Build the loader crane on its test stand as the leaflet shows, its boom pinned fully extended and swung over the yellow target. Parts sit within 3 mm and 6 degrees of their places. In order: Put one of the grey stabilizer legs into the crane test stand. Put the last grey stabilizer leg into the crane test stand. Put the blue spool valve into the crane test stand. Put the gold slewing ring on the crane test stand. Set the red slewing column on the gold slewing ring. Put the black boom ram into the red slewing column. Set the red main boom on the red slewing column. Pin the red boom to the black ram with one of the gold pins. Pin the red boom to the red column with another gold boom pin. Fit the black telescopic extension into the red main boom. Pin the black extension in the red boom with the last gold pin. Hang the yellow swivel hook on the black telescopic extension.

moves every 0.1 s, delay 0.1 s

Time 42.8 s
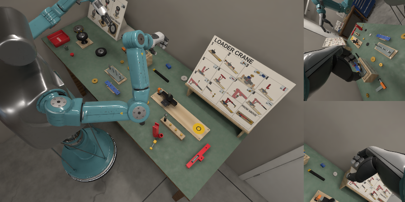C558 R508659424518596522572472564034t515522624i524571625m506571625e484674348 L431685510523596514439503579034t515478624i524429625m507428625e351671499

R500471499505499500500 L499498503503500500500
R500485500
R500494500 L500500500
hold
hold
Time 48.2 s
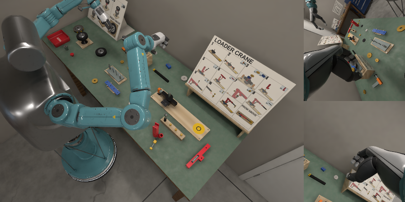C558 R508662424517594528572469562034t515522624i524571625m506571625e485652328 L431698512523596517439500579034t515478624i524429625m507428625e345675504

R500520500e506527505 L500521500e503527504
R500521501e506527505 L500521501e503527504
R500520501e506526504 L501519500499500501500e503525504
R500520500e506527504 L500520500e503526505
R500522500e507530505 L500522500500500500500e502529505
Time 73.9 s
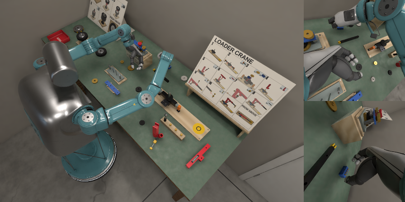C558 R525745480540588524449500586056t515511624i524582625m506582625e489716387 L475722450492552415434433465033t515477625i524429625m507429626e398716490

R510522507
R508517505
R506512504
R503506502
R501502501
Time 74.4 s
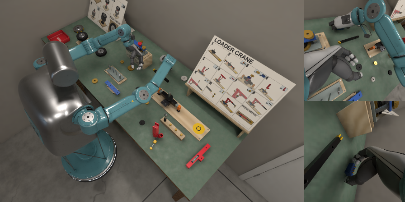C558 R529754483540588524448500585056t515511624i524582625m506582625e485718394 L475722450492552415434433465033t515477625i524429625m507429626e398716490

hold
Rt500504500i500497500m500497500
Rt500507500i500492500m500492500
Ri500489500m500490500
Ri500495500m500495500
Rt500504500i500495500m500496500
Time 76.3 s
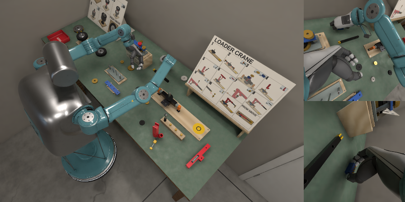C558 R529754483540588524448500585036t515520624i524571625m506571625e485718394 L475722450492552415434433465033t515477625i524429625m507429626e398716490

Rt501512498i499495499m500495498
Rt501513498i499494499m500494498
R500493500t501514497i499493499m500492498 L495501505501500498500
R500481500 L486502513504501493500
R498469499500499499500t501513498i500493499m500493499 L476504522508502489500
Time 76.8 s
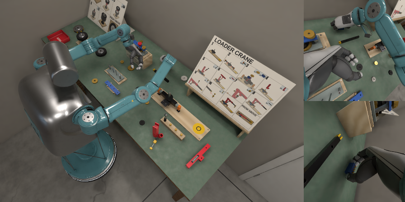C558 R529753483540588524448500585035t515521624i523571625m506571625e485717394 L474722451493553416433435464033t515477625i524429625m507429626e398717490

R494463496499499497500t500512498i500494499 L470505526511502487500
R488460489497498494500t500511498m500494498e514487480 L469505528513503487500
R477460482496497492500t500509498i500496499m499495498e519489470 L469505528514504487500e461509525
R466464478496496493500t500508499m499496499 L469505529515504488500
R459468477497496495500 L468505528516505490500
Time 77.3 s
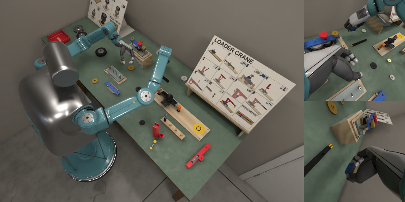C558 R522733477547585523445508583036t515520624i524571625m506571625e490711387 L459725466504571430418462456033t515477625i524429625m507429626e380724504

R454475478498496498500t501510499 L469505528516505491500
R450481480500496500500t501511498m500495498 L469506527516505492500
R447487484501496503500t501510498 L469506527517505493500
R445493488501496505500t501509499m500495499 L470505527517505494500
R444499493501497506500t500508499m500496499e501501497 L470505527518505495500
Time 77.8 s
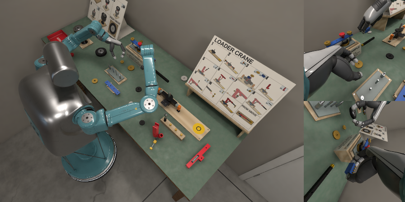C558 R497722467547584525440510579036t515520624i524571625m506571625e495709375 L443729481512587453411489457033t515477625i524429625m507429626e360726511

R443503497501497506500t500509499m500495499 L470506527518506496500
R444507502502497506500 L471506526518506497500
R445512507502497507500t500508499m500496499 L471506526518506498500
R447516512502497506500t500507499i499497500 L471506526518507499500
R449518517501497504500t500506499m500497499 L471506526518507500500
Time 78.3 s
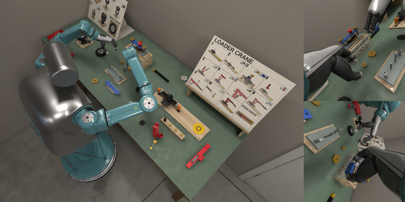C558 R468726468537588530436501577036t515520625i524571625m506571625e494712377 L427732496515597482406508466033t515477625i524429625m507429626e340726513

R452520523501497503500t500505499i499498500 L472506525518507500500
R456522527500498501500t500504499m500498499 L472506525518507501500
R463520527500498500500 L472507525518507502500
R473516523500499499500i500498500 L472507525518507503500
R484510516500499499500t501508499i500497499m500496499 L475506522515507503500
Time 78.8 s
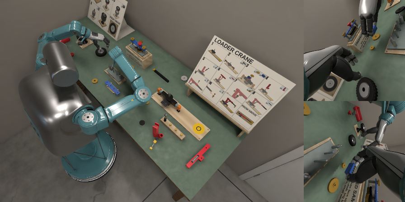C558 R446735480534589532433499574037t515519624i524571626m507571625e486717393 L414735509514599510403515481033t515477625i524429625m507429626e319723510

R493505508t501510498i500496499m500495499 L481504517511506503500
R498502503t501509499m500496499 L488503511507503502500
Rm500495499 L494502505504501501500
L498501502
hold
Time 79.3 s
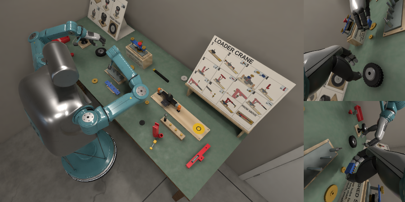C558 R442738484534588532432500574036t515520624i524571625m507571625e483718397 L405737518511596527401514492033t515477625i524429625m507429626e308718506

Rt500508499m499496499
Rt500507499
Rt500506499i500497499m500497499
R500499500
R500496500t500505499i500498500e499495499 L500496500e500496500
R499490499500500499500t500507499i499497500e496492499 L499491499e500493499
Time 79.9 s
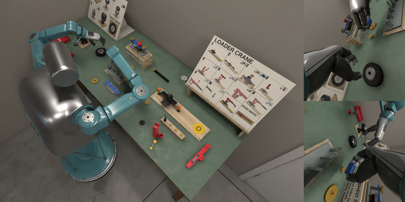C558 R442738484534588532432500574036t515520624i524571625m507571625e483718397 L405737518511596527401514492033t515477625i524429625m507429626e308718506

R499484499t500509499m499496499e494489498 L499485499e501490498
R499480499e492486497 L499480499e502488498
R500476500t500508499e491482497 L500475500501500500500e503486498
R500473499t500506499m500497499e491480497 L500473500e504485498
R500475499t500505499e492479496 L500475499e504484498
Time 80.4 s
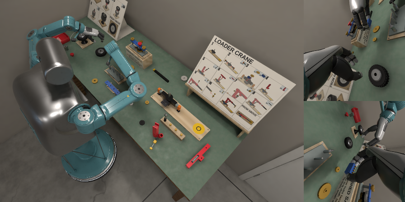C558 R442728484535588532432500574036t515520624i524571626m506571625e479711396 L405727518512595528401514492033t515477625i524429625m507429626e309713505

R500477500i500497499e492479496 L500477500e502483497
R499479501t500505499e492480496 L500478500e501483496
R499478500i500498500m500498500e492480496 L500479500e501482496
R500478500t500507499m500497500e493479496 L500479500e501482496
R501478500t500510498i500496499m500496499e493479496 L500478500e501482497
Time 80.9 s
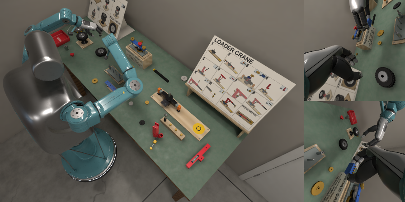C558 R441716483535588532432500574037t515520624i524571625m506571626e475700394 L405715517511595528401514492033t515477625i524429625m507429626e310704504

R500478500e493479497 L500477500e502482497
R500479500t500509499m500495499e493480497 L500479500e501482497
R500479500t500508499e493480497 L500480500e501482497
R500479500e493481497 L500480500e501482497
R500479500e493481497 L500479500e502482497
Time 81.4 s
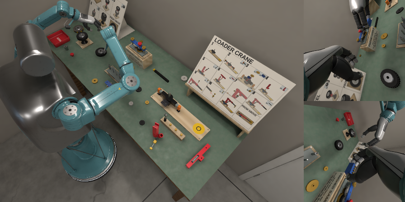C558 R442706484535588532432500574036t515520624i524571625m506571626e471689393 L405705517511595528401514492033t515477625i524429625m507429626e311694502

R500480500t500508499i500497500e493481497 L500480500e501482497
R500480501t500507499e493481497 L501480500e501482497
R500480501m500496499e493481498 L501480500e502482497
R501479500t500506499e494481498 L500480501e502482497
R501481500t500505500i499498500m500497499e494483498 L500481501e502483497
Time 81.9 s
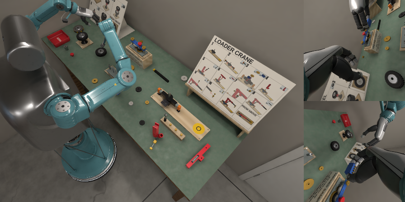C558 R442695484535588532432500574036t515520624i524571625m507571626e467679392 L405694517511595528401514492033t515477625i524429625m507429626e312684501

R501484500e493485498 L501484500e501484497
R500489501t500504500e494488498 L501489500499500500500e500486496
Rt500504499m500498499e495495499 L500495500e500493498
Rt500503499
hold
